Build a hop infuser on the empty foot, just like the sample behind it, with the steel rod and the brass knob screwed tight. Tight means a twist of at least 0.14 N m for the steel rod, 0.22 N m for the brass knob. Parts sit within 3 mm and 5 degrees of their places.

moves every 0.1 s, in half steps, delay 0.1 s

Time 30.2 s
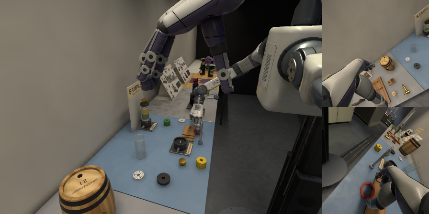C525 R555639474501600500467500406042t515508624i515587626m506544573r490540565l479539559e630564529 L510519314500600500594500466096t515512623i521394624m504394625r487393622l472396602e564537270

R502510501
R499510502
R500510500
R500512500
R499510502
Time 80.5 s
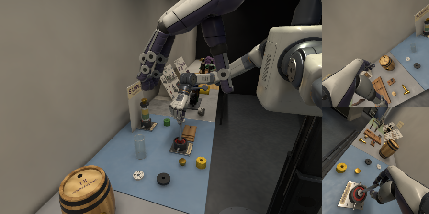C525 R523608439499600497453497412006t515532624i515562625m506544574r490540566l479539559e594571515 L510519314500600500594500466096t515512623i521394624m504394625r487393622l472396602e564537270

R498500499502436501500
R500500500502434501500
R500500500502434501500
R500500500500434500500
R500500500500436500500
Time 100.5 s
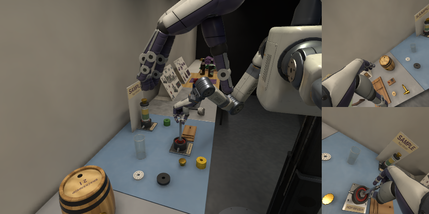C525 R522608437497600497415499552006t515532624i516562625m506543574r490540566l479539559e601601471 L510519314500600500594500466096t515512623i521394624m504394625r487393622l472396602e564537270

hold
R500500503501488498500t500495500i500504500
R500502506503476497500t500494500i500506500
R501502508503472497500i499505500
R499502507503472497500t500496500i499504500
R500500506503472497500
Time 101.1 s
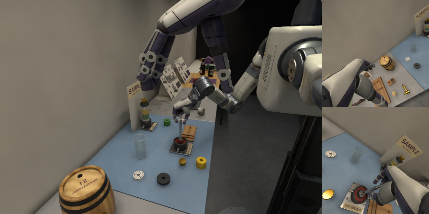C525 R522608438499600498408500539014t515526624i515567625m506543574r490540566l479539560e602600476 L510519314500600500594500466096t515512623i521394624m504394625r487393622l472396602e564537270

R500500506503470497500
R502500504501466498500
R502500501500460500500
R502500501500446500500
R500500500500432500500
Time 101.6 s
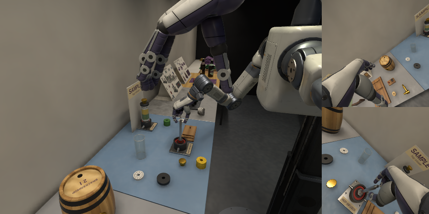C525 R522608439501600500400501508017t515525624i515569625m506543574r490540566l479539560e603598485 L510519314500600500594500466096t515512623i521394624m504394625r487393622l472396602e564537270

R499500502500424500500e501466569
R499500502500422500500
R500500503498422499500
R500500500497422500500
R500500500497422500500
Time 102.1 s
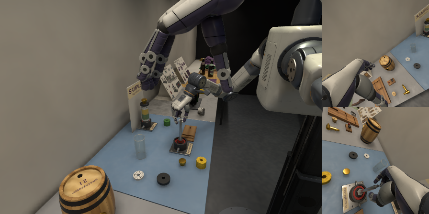C525 R523608439501600502417501444017t515525624i515569625m506543574r490540566l479539560e601589500 L510519314500600500594500466096t515512623i521394624m504394625r487393622l472396602e564537270

R500500500498422499500
R499498502498420499500
R500500500500422500500
R500500500500422500500
R501500498498422499500
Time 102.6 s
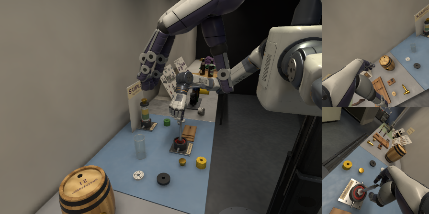C525 R523608439499600501473501404017t515525624i515569625m506543574r490540566l479539560e591580504 L510519314500600500594500466096t515512623i521394624m504394625r487393622l472396602e564537270

R498500499498420499500
R500500500500422500500
R500500500500422500500
R498500499500424500500
R498500499500436500500
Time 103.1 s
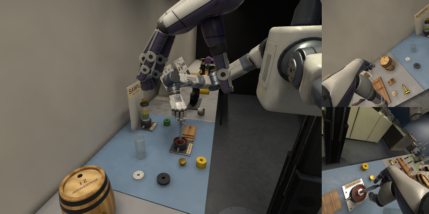C525 R523608439499600500541501409017t515525624i515569625m506543574r490540566l479539560e577573498 L510519314500600500594500466096t515512623i521394624m504394625r487393622l472396602e564537270

R498500499500452500500
R500500500500474500500e480482493
hold
hold
hold
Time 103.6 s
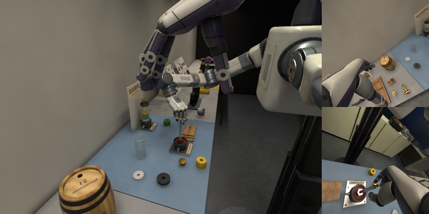C525 R522608439499600500565501424017t515525624i515569625m506543574r490540566l479539560e572570495 L510519314500600500594500466096t515512623i521394624m504394625r487393622l472396602e564537270

hold
Rt500504500i500495500
hold
Rt500504500i500495500
Rt500503500i500495500
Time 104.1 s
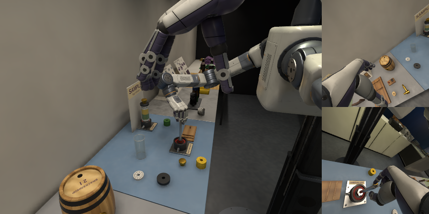C525 R522608439499600500565501424011t515528624i515565625m506543574r490540566l479539560e572570495 L510519314500600500594500466096t515512623i521394624m504394625r487393622l472396602e564537270

Rt500503500i501495500
Rt500503500i501495500
Rt500503500i501495500
Rt500503500i500495500
Rt500503501i499500500
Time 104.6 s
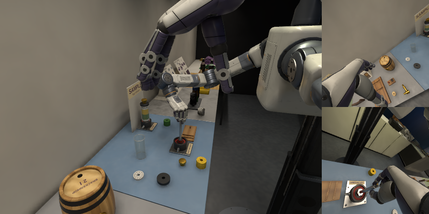C525 R523608439499600500565500424004t515532624i516559626m506543574r490540566l479539560e572570495 L510519314500600500594500466096t515512623i521394624m504394625r487393622l472396602e564537270

Rt500501500i500496499
Rt501506498i502491497m500500498r500500498l500500498
Rt501512495i503484494m500500497r500500497l500500497
Rt501514495i503482493m500500497
Rt501514495i503482493m500500497r500500497l501500497
Rm500500497r500500497
Rm500500497l501501498
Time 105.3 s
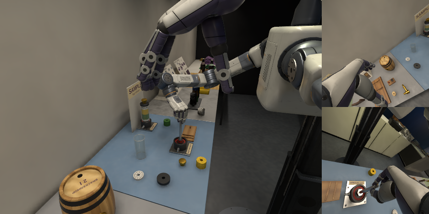C525 R523608438499600500565500424000t516535623i517557626m506544570r490540562l479539556e572570495 L510519314500600500594500466096t515512623i521394624m504394625r487393622l472396602e564537270

Rm500500497r500500497l500500498
hold
Rm500500497r500500497l500500498
R500500503500502500500
R500500503500514500500m500500497r499501498l500501498
R500500503500528500500
R500500503500546500500
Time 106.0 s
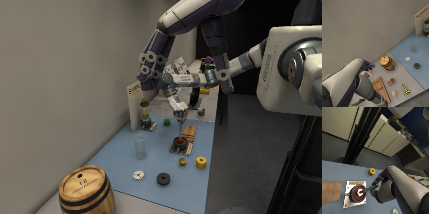C525 R523608438499600500560500420000t516535623i517557626m506544565r490540557l479540552e574571497 L510519314500600500594500466096t515512623i521394624m504394625r487393622l472396602e564537270

R500500503500560500500t502514496m500501499r500502499l500501499
R500500503500568500500
R499500502500570500500
R499500502500570500500t506514495r500501499l500501500
R499500502500568500500
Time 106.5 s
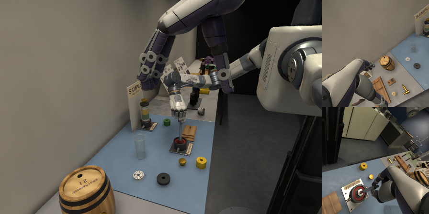C525 R523608438500600500510501400000t513536624i518556625m506545563r490542556l478541551e586577503 L511519314500600500594500466096t515512623i521394624m504394625r487393622l472396602e564537270

R499500502502568501500
R500500503502570501500
R500500503499570502500
R499500502499570502500t506514495
R499500502500570500500
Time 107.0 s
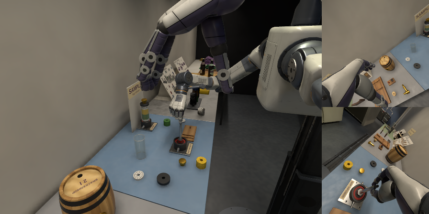C525 R522608439500600501451501413000t514536623i518556626m506545563r490543556l478542551e597582506 L510519314500600500594500466096t515512623i521394624m504394625r487393622l472396602e564537270

R499500502500568500500
R500502500500568500500t507514495
R500502500500570500500
R500502500500570500500
R501502498502568501500
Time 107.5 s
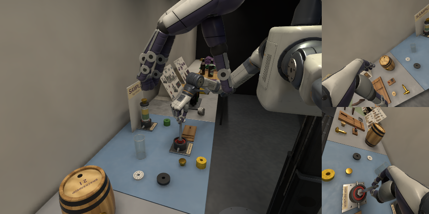C525 R522608439501600500410501457000t516535624i518556625m506545563r490543556l478542551e602589500 L510519314500600500594500466096t515512623i521394624m504394625r487393622l472396602e564537270

R501502498503568500500
R500502497501568498500
R498502499501554498500
R498500499500540500500
R500500497500522500500
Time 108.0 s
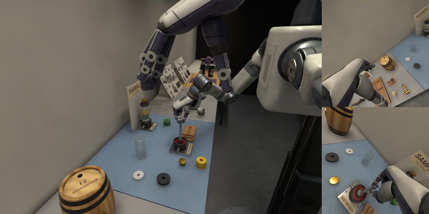C525 R522608439500600500401500510001t516534624i518555625m506545563r490543556l478542551e601596488 L510519314500600500594500466096t515512623i521394624m504394625r487393622l472396602e564537270

hold
hold
Rt505512496i501488496
Rt502504499i500496499
Rt500499500i500501500
Rt500497500i500503500
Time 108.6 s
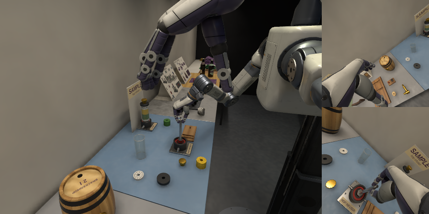C525 R522608439500600500401500517002t516534624i518556626m506545563r490543556l478542551e600596487 L511519314500600500594500466096t515512623i521394624m504394625r487393622l472396602e564537270

Rt501495500i500505500
Rt500490500i499512499m500500502r500498504l500498504
Rt499493500i498510499m500500506r500499504l500499503
R500500503t499497500i498506500r500498507l501498506
R500500503500498500500m500500506l501500503
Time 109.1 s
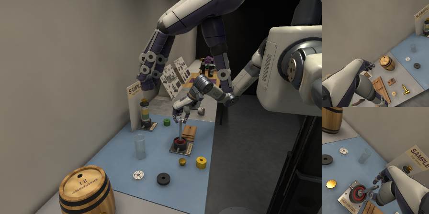C525 R522608439500600500401500517017t515524624i516568625m506544567r490541559l478541554e600596487 L510519314500600500594500466096t515512623i521394624m504394625r487393622l472396602e564537270

R500500500500482500500m500500502r500500504l500500503
R501500498500460500500m500500502r500500502l500500502
R502500501500434500500m500500502r500500502
R502500501500416500500l501499502
R500500503500408500500m500500502r500500501
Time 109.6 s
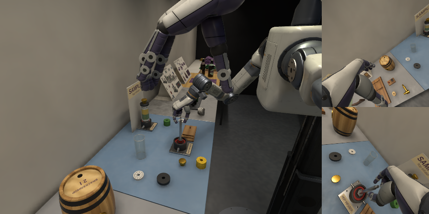C525 R522608439501600501402501483016t515525624i516568626m506544572r490540565l478540558e602591497 L510519314500600500594500466096t515512623i521394624m504394625r487393622l472396602e564537270

R500500503498406499500m500500502r500500501
R499500502498404499500
R500500500497404500500m500499501
R500500500497404500500e460464513
R500500500498404499500
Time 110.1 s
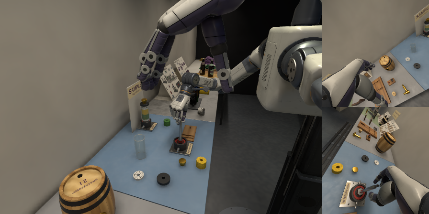C525 R523608439500600502447501415016t515525624i516568626m507544574r490540566l479539559e595580507 L510519314500600500594500466096t515512623i521394624m504394625r487393622l472396602e564537270

R498500499498404499500
R498500499498404499500
R500500500500404500500
R500500500500404500500
R500500500500406500500
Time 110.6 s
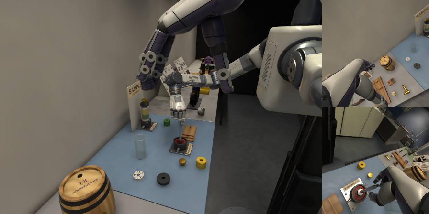C525 R523608439499600501529501404016t515525624i516568626m507543574r490540566l479539559e579572501 L510519314500600500594500466096t515512623i521394624m504394625r487393622l472396602e564537270

R500500500500408500500e433460459
R500500500500424500500e443448475
R498500499501444498500e454446487
R499500502501470498500
R500500500500490500500
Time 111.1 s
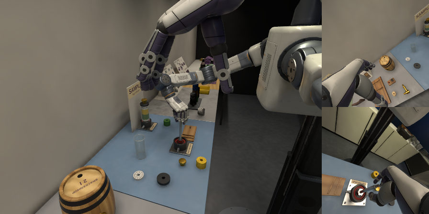C525 R522608439499600500581501442016t515525624i516568626m507543574r490540566l479539559e566561495 L510519314500600500594500466096t515512623i521394624m504394625r487393622l472396602e564537270

hold
Rt500504500i500495500
hold
Rt500504500i500495500
Rt500503500i500494500
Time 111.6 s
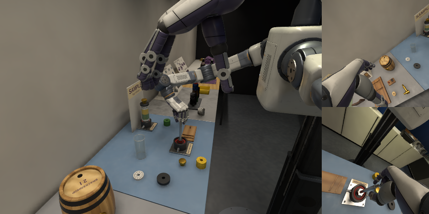C525 R523608439499600500582501443010t515528624i516564626m507543574r490540566l479539559e566561495 L510519314500600500594500466096t515512623i521394624m504394625r487393622l472396602e564537270

Rt500503500i500495500
Rt500503500i501494500
Rt500503500i500499499
Rt500504500i500499499
R499500502
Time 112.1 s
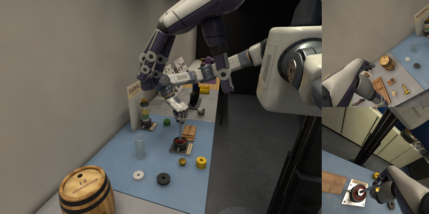C525 R523608439499600500582501443004t515533624i516559626m507543574r490540566l479539559e566561495 L511519314500600500594500466096t515512623i521394624m504394625r487393622l472396602e564537270

Rt500501500i501497500
Rt501508497i502488496m500500498r500500498l500500499
Rt502517493i504479492m500500497r500500497l500500497
Rt502522491i504475489m500500497
Rm500500497r500500497l501500497
Ri502476489m500500497r500500497l501501498
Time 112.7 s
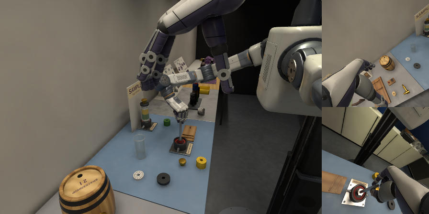C525 R522608439499600500582501443000t516537623i518557625m507543571r490540563l479539557e566561495 L510519314500600500594500466096t515512623i521394624m504394625r487393622l472396602e564537270

Rm500500497l501501498
Rt503521491m500500497r500500497l500500498
Rm500500497l500500498
R499500502500508500500
R499498502500522500500m500500497r500501498l500501498
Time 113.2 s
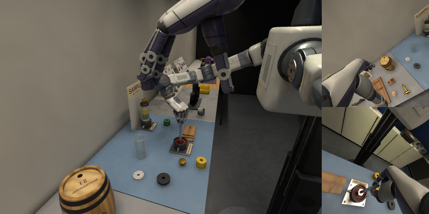C525 R523608439499600500581501442000t515537623i516558625m507543566r490540559l479540553e566562495 L510519314500600500594500466096t515512623i521394624m504394625r487393622l472396602e564537270

R499498502500542500500
R499498502500562500500
R499498502500574500500m500501498r499501498l500501499
R500498500499578502500e552516547
R498498499499578502500
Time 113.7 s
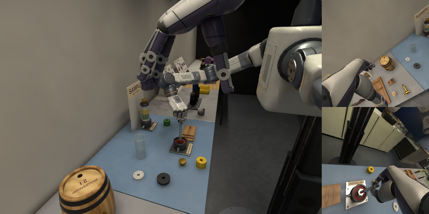C525 R523608439500600501541501409000t514537623i516558625m507544563r490542556l479541551e576566504 L510519314500600500594500466096t515512623i521394624m504394625r487393622l472396602e564537270

R498498499499578502500
R498498499500578500500
R497500500500578500500
R497500500499578502500t504521491r500501499
R497500500499578502500
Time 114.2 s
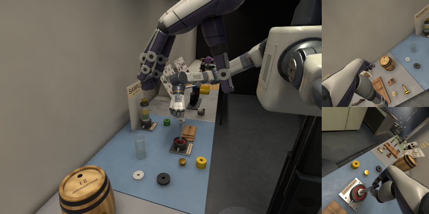C525 R523608439500600501474501404000t515537623i516557625m507545562r490542556l478542551e589570512 L511519314500600500594500466096t515512623i521394624m504394625r487393622l472396602e564537270

R500500500500578500500
R498500499500578500500
R497500500500578500500
R499498502500578500500
R499498502502578501500
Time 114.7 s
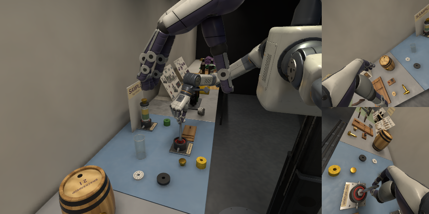C525 R522608439501600500418501442000t515536623i516557625m507545562r490543556l478542551e597576512 L511519314500600500594500466096t515512623i521394624m504394625r487393622l472396602e564537270

R499500502502578501500
R500500500500578500500
R500500500500578500500
R500500500501570498500
R499500502503556500500
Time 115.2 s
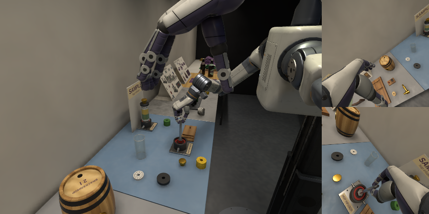C525 R522608439501600500400501506000t515536623i516557625m507545562r490543556l478542551e596586500 L510519314500600500594500466096t515512623i521394624m504394625r487393622l472396602e564537270

R499500502503536500500
R500500500500516500500
R500500500500504500500
hold
hold
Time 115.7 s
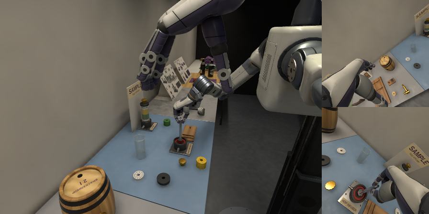C525 R522608439500600500402500522000t515536623i516556625m507545562r490543556l478542551e594589496 L510519314500600500594500466096t515512623i521394624m504394625r487393622l472396602e564537270

Rt504517494i503483493
Rt501506498i501494498
Rt500499500i500501500
Rt500497500i499503500
Rt500495500i499505500
Rt500490500i499510500m500499505r500500503l500500503
Rt500492501m500499504r500499503l500499503
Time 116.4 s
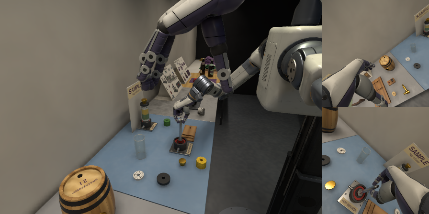C525 R522608439501600500402500522006t515531624i516561625m507544563r490543556l478542551e594588496 L510519314500600500594500466096t515512623i521394624m504394625r487393622l472396602e564537270

Rt500496501m500499507r500498507l501498506
Rr500499504l500499504
Rm499500506l500500503
R500500500500496500500m499501505r500500502l500500502
R500500500500480500500m500500502
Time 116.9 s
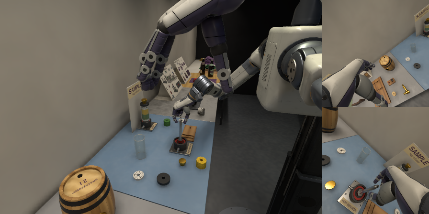C525 R522608439501600500402500522015t515526625i515569625m506543572r490541562l478540557e594588496 L510519314500600500594500466096t515512623i521394624m504394625r487393622l472396602e564537270

R499500502500460500500m500500502r500500502
R499500502500436500500m500500501r500500502l500500501e513464559
R500502500500416500500
R502502501498406499500l500499501
R502500501498404499500
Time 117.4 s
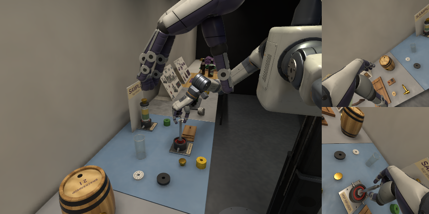C525 R522609439501600502404501471015t515526625i515569625m506543574r490541565l478540559e597579509 L510519314500600500594500466096t515512623i521394624m504394625r487393622l472396602e564537270

R500498500497404500500
R498498499497402500500
R498498499497404500500
R498498499498402499500
R500500500498402499500
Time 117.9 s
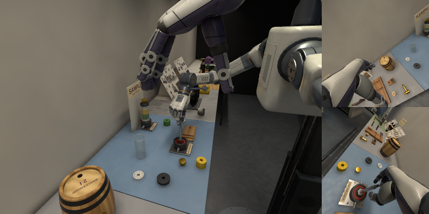C525 R522608439500600501459501409015t515526625i515569625m506543574r490541565l478539560e589568514 L510519314500600500594500466096t515512623i521394624m504394625r487393622l472396602e564537270

R500500500498402499500
R500500500500404500500
R500500497500402500500
R500500497500402500500
R498500499500406500500
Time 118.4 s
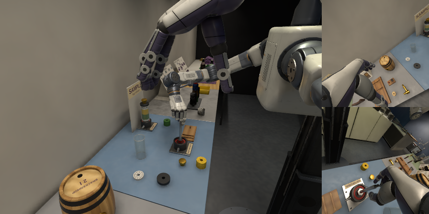C525 R523608439499600500544501410015t515526625i515569625m506543574r490541565l478539560e573563503 L510519314500600500594500466096t515512623i521394624m504394625r487393622l472396602e564537270

R500500500501422498500
R500500500501444498500
R500500500501468498500
hold
hold
